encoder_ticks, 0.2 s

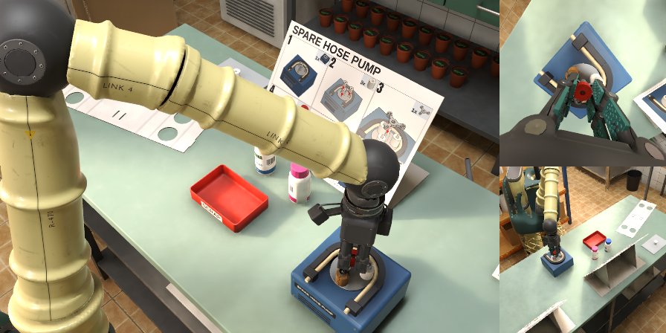R joints 165 6 -88 120 19 -54 -162, 157 -723 151, 0 0 -100, 90 -44 0, 26. Torso joints 455. Camera -319 -485 956, 67 -9 -74, -19 -98 -5
3922,2120,1052,3417,2259,1431,202,26,455

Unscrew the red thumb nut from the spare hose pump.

3921,2117,1051,3414,2258,1429,204,16,456
